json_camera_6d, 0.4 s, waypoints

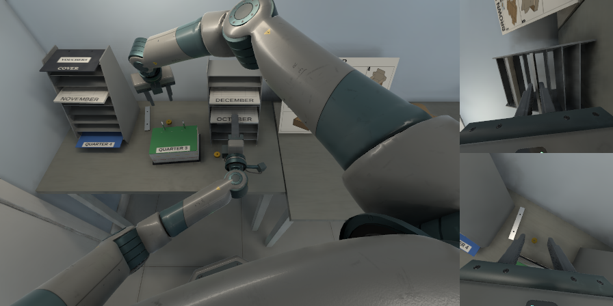R -272 -212 832, -14 23 96, 93 -31 21, 61. L 18 -121 775, 0 -83 56, 0 56 83, 16. Base. Camera 715, 0 -56 -83
{"right": {"position": [-0.272, -0.212, 0.832], "rotation": [-0.348, -0.922, 0.168, 0.927, -0.313, 0.207], "gripper": 0.061}, "left": {"position": [0.018, -0.121, 0.775], "rotation": [1.000, -0.004, 0.001, 0.002, 0.559, 0.829], "gripper": 0.016}, "base": [0.000, 0.000, 0.000]}

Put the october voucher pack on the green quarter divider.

{"right": {"position": [-0.273, -0.211, 0.832], "rotation": [-0.360, -0.917, 0.169, 0.921, -0.322, 0.218], "gripper": 0.061}, "left": {"position": [0.018, -0.120, 0.776], "rotation": [1.000, -0.004, 0.001, 0.002, 0.559, 0.829], "gripper": 0.000}, "base": [0.000, 0.000, 0.000]}
